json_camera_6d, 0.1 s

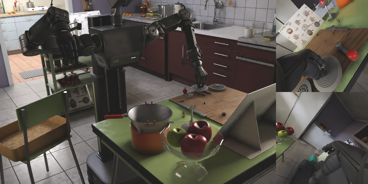R -238 -115 1044, 14 98 13, 38 7 -92, 81, tips 13 -10 103, 18 89 104, 3 89 105, -11 90 102, -24 88 86. L 373 -39 1745, 4 93 36, -32 -33 89, 9, tips 12 -28 104, 20 -47 106, 4 -52 105, -8 -34 48, -18 -33 44. Camera 671, -4 -93 -37
{"right": {"position": [-0.238, -0.115, 1.044], "rotation": [0.913, -0.182, 0.364, 0.381, 0.068, -0.922], "gripper": 0.081, "thumb": [0.013, -0.010, 0.103], "index": [0.018, 0.089, 0.104], "middle": [0.003, 0.089, 0.105], "ring": [-0.011, 0.090, 0.102], "little": [-0.024, 0.088, 0.086]}, "left": {"position": [0.373, -0.039, 1.745], "rotation": [-0.946, 0.154, -0.284, -0.320, -0.329, 0.888], "gripper": 0.009, "thumb": [0.012, -0.028, 0.104], "index": [0.020, -0.047, 0.106], "middle": [0.004, -0.052, 0.105], "ring": [-0.008, -0.034, 0.048], "little": [-0.018, -0.033, 0.044]}}

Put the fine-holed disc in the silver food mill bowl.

{"right": {"position": [-0.239, -0.114, 1.044], "rotation": [0.913, -0.183, 0.364, 0.381, 0.068, -0.922], "gripper": 0.081, "thumb": [0.013, -0.010, 0.103], "index": [0.018, 0.089, 0.104], "middle": [0.003, 0.089, 0.105], "ring": [-0.011, 0.090, 0.102], "little": [-0.024, 0.088, 0.086]}, "left": {"position": [0.346, -0.048, 1.693], "rotation": [-0.955, 0.146, -0.260, -0.295, -0.334, 0.895], "gripper": 0.000, "thumb": [0.014, -0.045, 0.098], "index": [0.018, -0.037, 0.102], "middle": [0.004, -0.045, 0.102], "ring": [-0.008, -0.034, 0.047], "little": [-0.018, -0.034, 0.043]}}
